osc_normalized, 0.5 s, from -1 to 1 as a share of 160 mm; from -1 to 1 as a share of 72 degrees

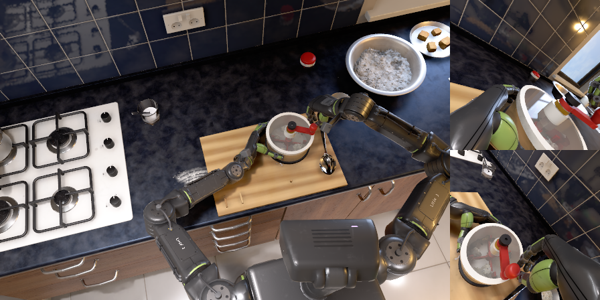R 526 -223 173, 1 0 -100, 91 41 1, 3, tips 14 38 124, 24 56 125, 6 56 126, -10 40 66, -22 39 59. L 550 -104 67, -1 -96 -26, -100 1 0, 96, tips 15 26 115, 21 -114 120, 4 -112 121, -12 -112 118, -28 -105 102. Base. Camera -39 186 1263, 44 -7 -89, -25 -97 -4

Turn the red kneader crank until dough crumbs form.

[-0.405, 0.483, 0.010, 0.000, 0.000, 0.000, 0.91, 0.000, 0.000, 0.000, 0.000, 0.000, 0.000, 0.000, 0.000, 0.000, 0.000, 0.000, 0.000, 0.000, 0.000, 0.000, 0.000, 0.000, 0.000, 0.000, 0.000, 0.000, -1.00, 0.000, 0.000, 0.000, 0.000, 0.000, 0.000, 0.000, 0.000, 0.000, 0.000, 0.000, 0.000, 0.000, 0.000, 0.000, 0.000, 0.000, 0.000]
